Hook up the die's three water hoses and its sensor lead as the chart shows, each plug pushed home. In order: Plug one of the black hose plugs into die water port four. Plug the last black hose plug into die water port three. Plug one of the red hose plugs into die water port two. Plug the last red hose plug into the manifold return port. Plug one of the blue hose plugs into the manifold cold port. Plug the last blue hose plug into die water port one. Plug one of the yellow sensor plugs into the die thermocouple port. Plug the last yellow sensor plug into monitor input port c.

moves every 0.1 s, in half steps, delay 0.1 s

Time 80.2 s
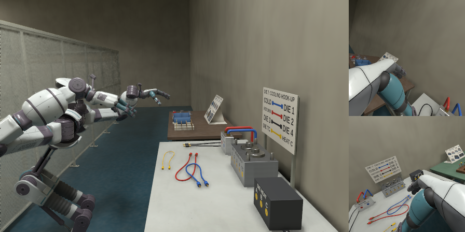C511 R436560586547566558578500437119t521486652i530630654m506630655e306581514 L481569761581553475456526414119t521513652i530370654m506370654e377607838

hold
Li499500500m500502500
Li497500500m500524498
Li494500500m500554482
Li493500499m502567454
Lm503549448
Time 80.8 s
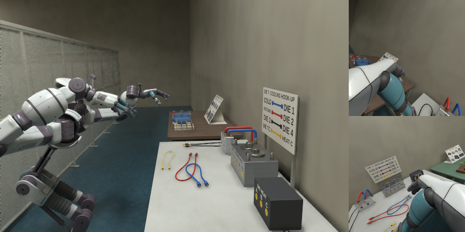C511 R436560586547566558578500437119t521486652i530630654m506630655e306581514 L481569761581553475456526414103t521514652i526371653m505410645e377607838

Lm502522462
hold
Lm500502492
Li499501500m500500494
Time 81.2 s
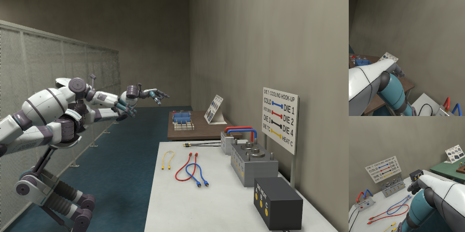C511 R436560586547566558578500437119t521486652i530630654m506630655e306581514 L481569761581553475456526414083t521514652i522375654m508445599e377607838

L500496500t500497501i499504500
L500490500t500493501i500507500
L500490500t500490501i500507499
Lt500489501i500507499
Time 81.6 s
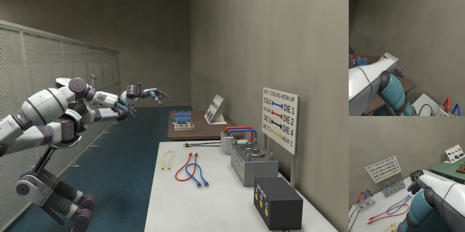C511 R436560586547566558578500437119t521486652i530630654m506630655e306581514 L481569761581553475456526414077t522511653i521381656m508445593e377607837

Lt500490500i500507499
Lt500489500i500508500
Lt500489500i500510496
Lt500491499i501511491
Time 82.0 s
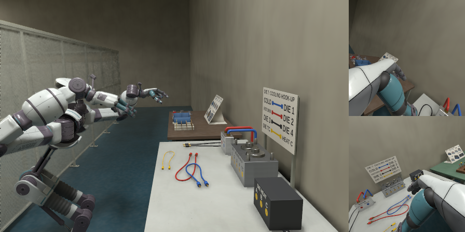C511 R436560586547566558578500437119t521486652i530630654m506630655e306581514 L481568761581553475456526414056t522495653i522392655m508445593e378607837

Lt500490493i502510485
Lt502489486i503509484
L500498500t502490483i502509489
R500494500e490486503 L500494500t502494487i502509496e508510492
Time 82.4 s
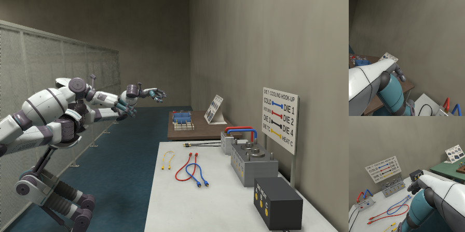C511 R436560586547566558578500437119t521486652i530630654m506630655e306581514 L481568761581553475456526414034t523481644i524407637m508445593e378607837

R498484501e481466507 L500484500t500494492i501509499e516522483
R498474501e477450508 L498474499t500492497i500505500e520522476
R498464501e477442506 L498462501t500490499i500503500e521512472
R498454499e483438505 L500452500t501497500i501505498m500500499e521504470
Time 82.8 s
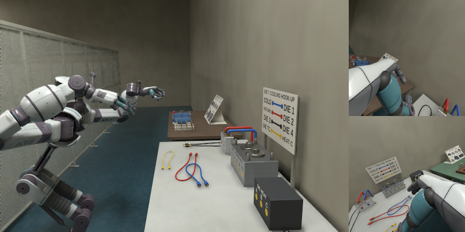C511 R436556586547566558578500437119t521486652i530630654m506630655e303575515 L480564761581553474456526414021t524472634i525416635m508445593e380610835

R498446499e486436504 L499446498t500501500i500501500m501500500e523496469
R499442498e490436503 L499442498t500500499e524490467
R500444500e492440502 L499444498501500498500i500501500e519486472
R500454500501500498500e494450502 L500454500t501489496i502510496m500500497e513484478
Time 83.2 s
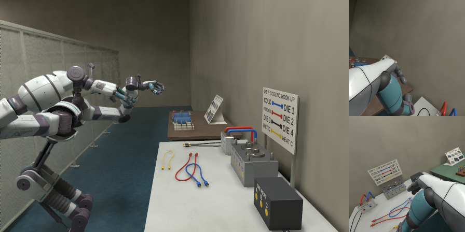C511 R436544586547566558578500437119t521486652i530630654m506630655e301562516 L480552761581553474456526414018t524470633i526418635m509445593e385609828

R500462500e494456500 L500462500t502482494i503517492m500501496e507482481
R500458500e494454500 L500458500t500500501i500496501m499500501e507476481
R499456498e496452499 L500456500t500503502i499493503m500500502e507476481
R498456501e498452499 L500454500t499509504i498488505m500500503e509476479
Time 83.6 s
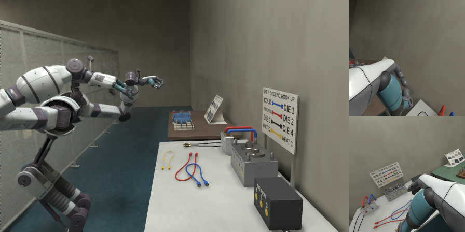C511 R436535586548565559578499437119t521486652i530630654m506630655e300552516 L480543761581552475456526414004t525460631i527425632m509446591e387605824

R498456501e496452499 L500454500m500500501e505472480
R498454501e498450499 L499454498t499502501e505470480
R499456498e497450497 L498456501e503472481
R500454500e497450497 L498452501e503472481
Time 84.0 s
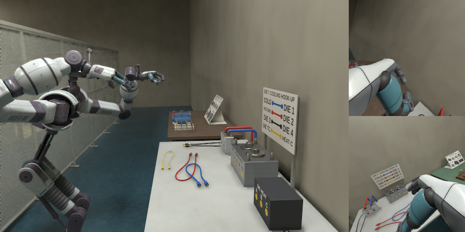C511 R435527586548565559578499437119t521486652i530630654m506630655e299542515 L480535761581552475456526414013t524466633i526418635m509446593e388599820

R500454500e497450497 L500452500e503470479
R498452501e497450497 L500452500e501470479
R498454499499500498500e497450495 L498454499499498498500e498470478
R498454501e497448495 L498454499e496470476
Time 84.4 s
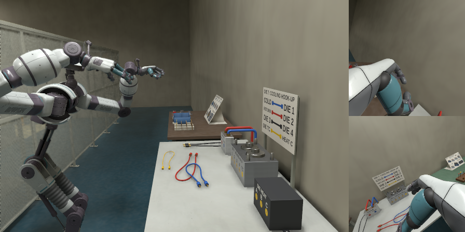C511 R435518586548565559578499437119t521486652i530630654m506630655e299532515 L480525761581552474456526414014t524466633i526418635m509446593e389593816

R498454501e498446494 L498454499e495470474
R500458500e498446494 L500456500e493472475
R500458500e500448492 L502460501e492474471
R502460499e502448491 L502464499e491480465
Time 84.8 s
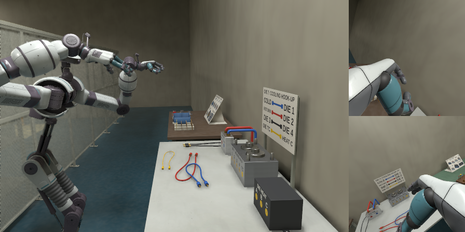C511 R435508586548565559578499437119t521486652i530630654m506630655e299521514 L479514761582551475457527414014t524466633i526418635m509446593e388587811

R502466499e502448491 L502470499501500502500e486484462
R504480501501500502500e501452489 L504482501e480490464
R504490501e502462493 L506496500e488506462
R506502500499500502500e502478499 L506510500499500502500e501520465
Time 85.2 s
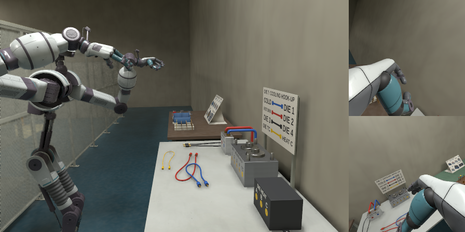C511 R436502586548565559578499437119t521486652i530630654m506630655e299511512 L480509761581552475456526414014t524466633i526418635m509446593e385584804

R504506501 Le509518479
hold
R498492501 L498490501501498498500
L496494501
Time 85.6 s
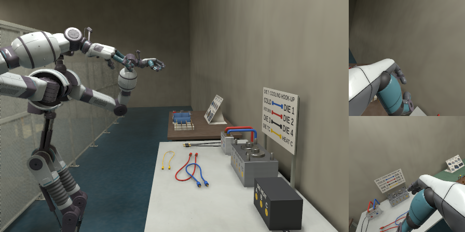C511 R437503586547566558578500437119t521486652i530630654m506630655e299508511 L481511761581553474456525414014t524466633i526418635m509446593e385587799

hold
B503497499
B507493497
B512488496
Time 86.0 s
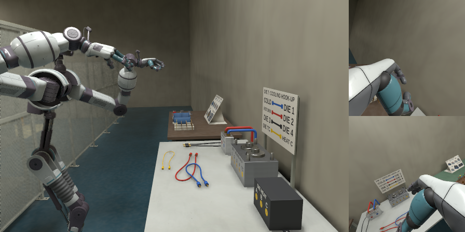C511 R436502586548566558578499437119t521486652i530630654m506630655e300508511 L481510761581553475457526414014t524466633i526418635m509446593e386587799

L507500494 B517483494
B522478493
B526474491
B530471490
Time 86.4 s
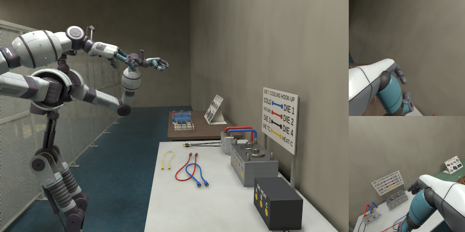C511 R443502577549566557577499436119t521486652i530630654m506630655e304508506 L491510751581553473455526415014t524466633i526418635m509446593e395587793

B533468488
B536465487
B538463487
B539461486
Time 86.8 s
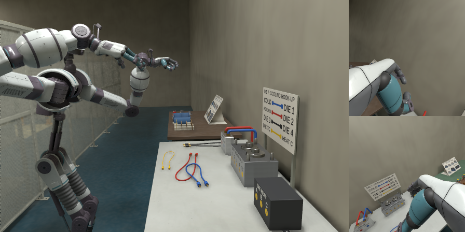C511 R456502561551566555574499433119t521486652i530630654m506630655e314508496 L510510734580553471452526416014t524466633i526418635m509446593e413586779

B540460486
B541459485
B541459486
B539460486
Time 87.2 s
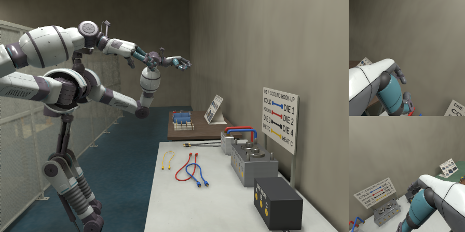C511 R470502541553566553572499430119t521486652i530630654m506630655e325508482 L531510711578553467449526418014t524466633i526418635m509446593e436586761

B538462487
B536465487
B534467488
B530470489
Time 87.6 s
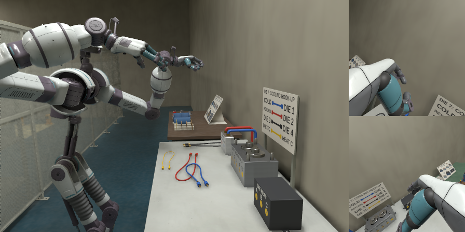C511 R481502524554566552569499428119t521486652i530630654m506630655e336508468 L548510692577553465446526420014t524466633i526418635m509446593e457586743

B527474491
B522478492
B518482494
B513487495
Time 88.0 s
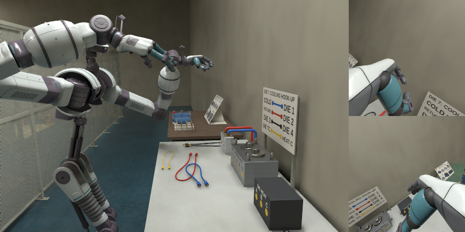C511 R490502510556566550567500426119t521486652i530630654m506630655e343508459 L561511676576553463444526421014t524466633i526418635m509446593e472586730

B509492497
hold
hold
hold
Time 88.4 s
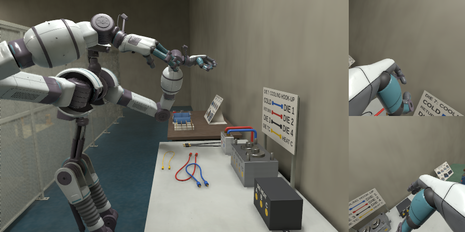C511 R493502505556566550567500425119t521486652i530630654m506630655e345508455 L566510671576553462443526422014t524466633i526418635m509446593e477586725

hold
hold
hold
hold
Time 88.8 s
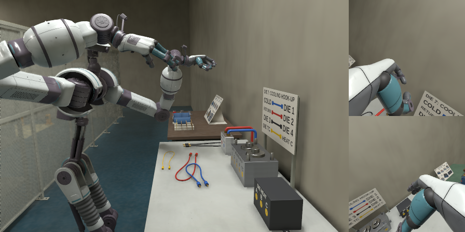C511 R492502506556566550567499425119t521486652i530630654m506630655e345508455 L565510672576553462443526422014t524466633i526418635m509446593e477586725

hold
hold
hold
hold
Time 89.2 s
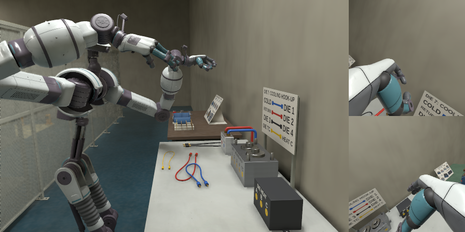C511 R493502506556566550567499425119t521486652i530630654m506630655e345508455 L565510671576553462443526422014t524466633i526418635m509446593e477586725

L511518511508510500500
L521538525516520500500
L528562544525532502500
L531574554529542500500
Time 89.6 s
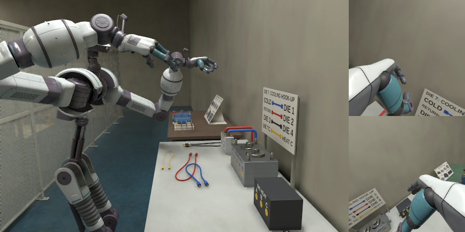C511 R493502505556566550567499425119t521486652i530630654m506630655e345508455 L567514673573555460438530427014t524466633i526418635m509446593e473588729

L530582558533546499500
L525584555533546499500e411502594
L518582553533546499500e416488589
L514582552533548499500e424480580
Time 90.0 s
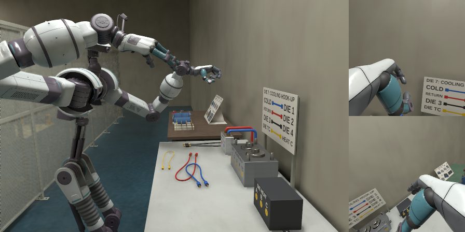C511 R493502506556566550567499425119t521486652i530630654m506630655e345508455 L573532685558567454419544461014t524466633i526418635m509446593e457591747

L508582554533548499500e433476568
L504584555533546501500
L498582554533546501500
L495578551531544500500
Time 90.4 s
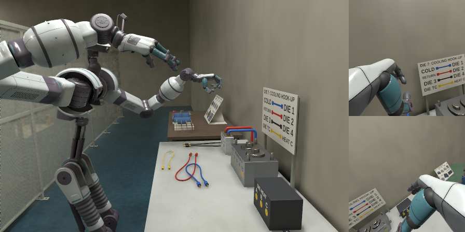C511 R492502506556566550567499425119t521486652i530630654m506630655e345508455 L574550696543579456412548500014t524466633i526418635m509446593e444586761

L496550532518530499500
L497520513506512500500
hold
hold
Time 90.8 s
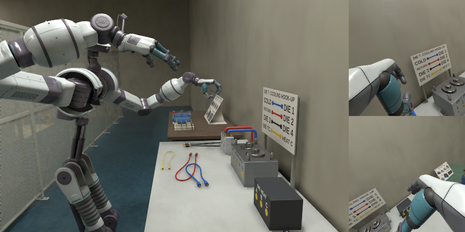C511 R493502506556566550567499425119t521486652i530630654m506630655e345508455 L572559702536584459414547521014t524466633i526418635m509446593e439583766

hold
L502500499
L501502496502502499500
L499506490506506500500e505490503
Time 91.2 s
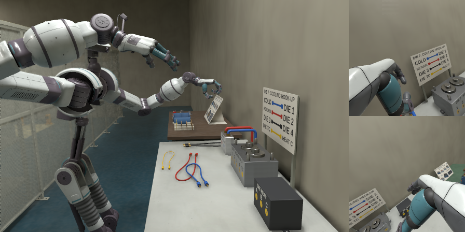C511 R492502506556566550567499425119t521486652i530630654m506630655e345508455 L572559701536584459414547520014t524466633i526418635m509446593e439583766

L497510482510510499500e506482507
L498512478515512500500e508478506
L497516474516514500500e510476506
L495518472518516499500e510470508
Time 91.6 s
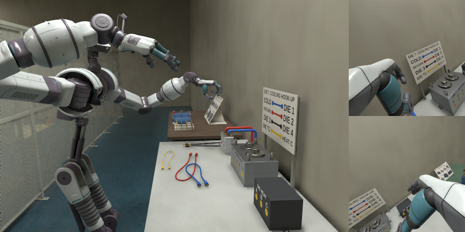C511 R493502506556566550567499425119t521486652i530630654m506630655e345508455 L572561698533587463416545530014t524466633i526418635m509446593e440580766

L493526473521520501500e509466510
L491530475523522500500e509462512
L490534478525524500500e507458512
L487540481527526499500e506456513
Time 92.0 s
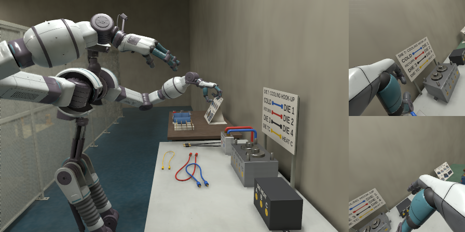C511 R493502506556566550566499425119t521486652i530630654m506630655e345508455 L570567693529592473421539548014t524466633i526418635m509446593e442573768

L484540486527526501500e506450515
L482546494528528503500e504450515
L480550501528528503500e500450515
L478548512527528501500e496446516
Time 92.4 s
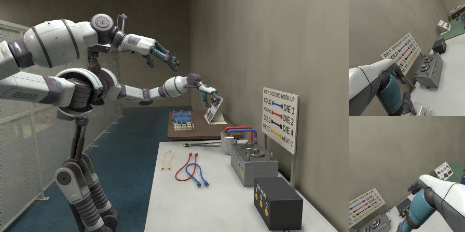C511 R493502506556566550567499425119t521486652i530630654m506630655e345508455 L567576691525596487433527569014t524466633i526418635m509446593e444564771

L475554521528528503500e492446517
L471558531526528503500e490450517
L469554537524528504500e488450518
L467556546522528506500e484450519
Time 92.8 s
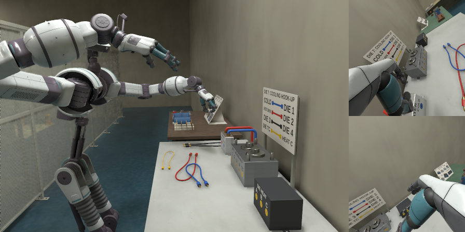C511 R493502506556566550567499425119t521486652i530630654m506630655e345508455 L562586695523597499446513583014t524466633i526418635m509446593e442553774

L466556552520526507500e484452517
L466550557518524506500e479456516
L462550560516524506500e475460515
L459548563514522507500e475462515
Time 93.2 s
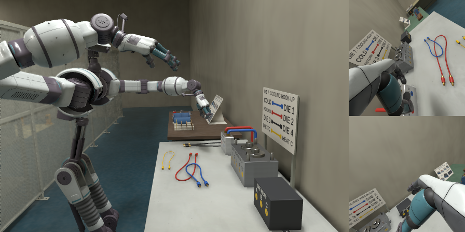C511 R493502506556566550567499425119t521486652i530630654m506630655e345508455 L555597706520597510462498593014t524466633i526418635m509446593e438544778

L459546563512520507500e473466515
L458546561510518506500e475472513
L460540560510516506500e471474514
L460536558508516506500e474474511
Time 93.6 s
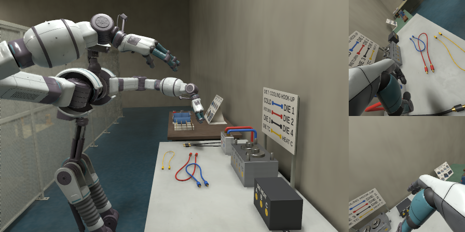C511 R493502506556566550567499425119t521486652i530630654m506630655e345508455 L546608720519597516478488597014t524466633i526418635m509446593e432537781

L460538552506514507500e478482510
L465530547503512503500e477482508
L466532542501510504500e479488508
L471524539501508504500e481488507
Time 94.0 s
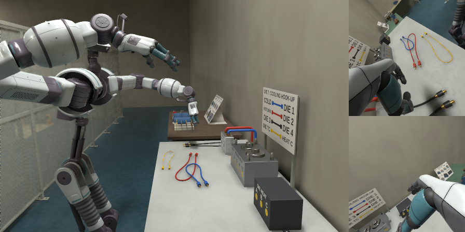C511 R493502506556566550567499425119t521486652i530630654m506630655e345508455 L538615731518597518488484598014t524466633i526418635m509446593e427533784

L473524532501508504500e485492506
L480516524e487494506
L484510517501504502500e488494503
L489508511e494498502
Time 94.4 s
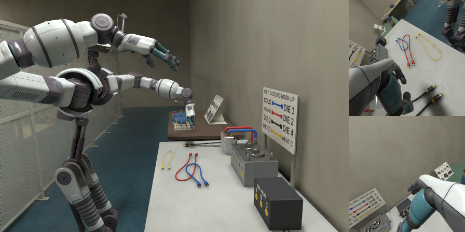C511 R493502506556566550567499425119t521486652i530630654m506630655e345508455 L533619737518597517493484598014t524466633i526418635m509446593e423531785

L493504506e498496501
hold
hold
hold
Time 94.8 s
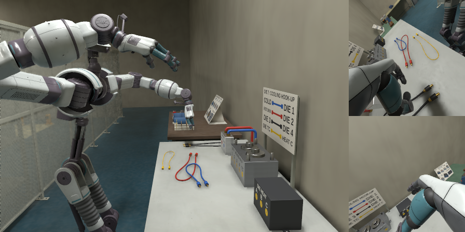C511 R493502506556566550567499425119t521486652i530630654m506630655e345508455 L531620738517597517494484598014t524466633i526418635m509446593e422531785

L500500500
L500506500501500502500
L500526500498500509500
L502554499497498519500
L504582499495496528500
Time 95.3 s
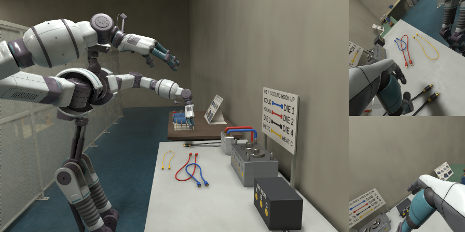C511 R492502506556566550567499425119t521486652i530630654m506630655e345508455 L531622738515597517494484598014t524466633i526418635m509446593e424531785

L504596499494496533500t500497500i500502500
L502598499495496535500t500497499e582530459
L502584499496496530500t501500500i500500501e578528458
L501562498497496526500t500500499i500501500
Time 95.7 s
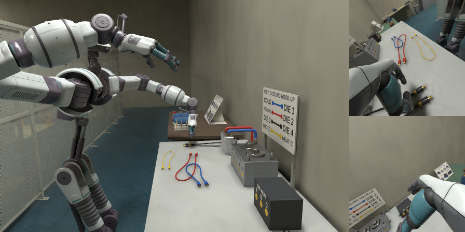C511 R493502506556566549566499425119t521486652i530630654m506630655e345508455 L531640738493599513495487599011t524464633i526419635m509446593e438536778

L499542498497496519500t501493497i501507497m500500498
L500518500t500499500i500502500m500500501
L498506501501500502500t500497500i500504499m500500499
Lt499503502i499497502m500500501
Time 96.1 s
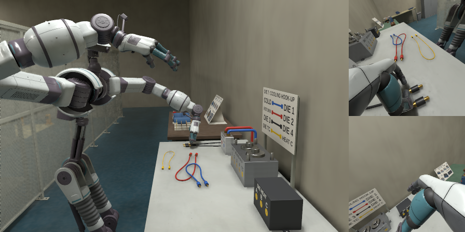C511 R493502506556566550566499425119t521486652i530630654m506630655e345508455 L530649737479597510494488599005t525460631i527423634m509446592e448541773

L500500500
L500502500
L498510501i500499500
L496522499
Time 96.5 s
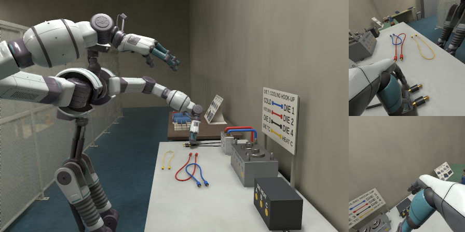C511 R492502506556566550567499425119t521486652i530630654m506630655e345508455 L530649737479597511494488599009t524463633i526421635m509446593e448541773

L498534501
L500540500
L500534500
L500522500e509504494
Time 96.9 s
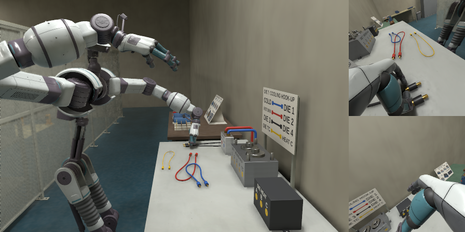C511 R492502506556566550567499425119t521486652i530630654m506630655e345508455 L529656737479597511494488599010t524463633i526420635m509446593e449544772

hold
L500502500
hold
Lt500497500i500502500
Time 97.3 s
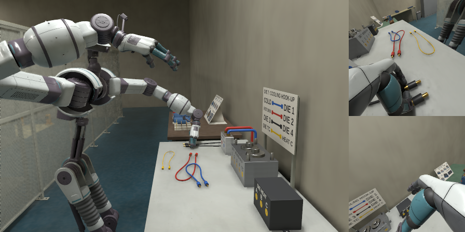C511 R493502506556566550567499425119t521486652i530630654m506630655e345508455 L530658737479597511494488599010t524463633i526420635m509446593e450544771

Lt500495500i500505500
hold
Lt500497500i500505500
Lt500498500i500505500
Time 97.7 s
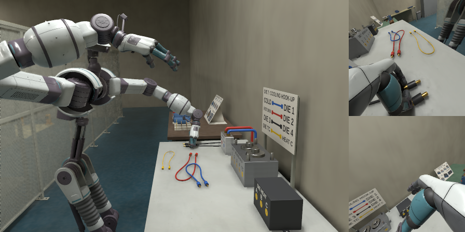C511 R493502506556566550567499425119t521486652i530630654m506630655e345508455 L529658737479597511494488599005t524460633i526423635m509446593e450544771

Lt500498500i500505500
Lt500497500i500505500
Lt500500499i500501499
Lt502490495i502509495m500500498
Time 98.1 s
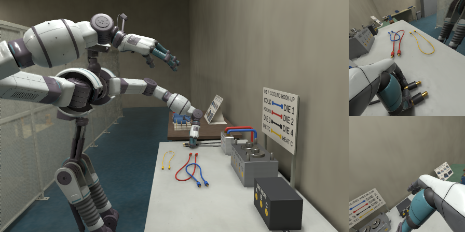C511 R493502506556566550567499425119t521486652i530630654m506630655e345508455 L529658737479597511494488599000t524458634i527429636m509446593e450544771

Lt503481490i504517489m500501496
Lt504477487i505521486
Lt504476487i505522486m500500496
Lm500500496
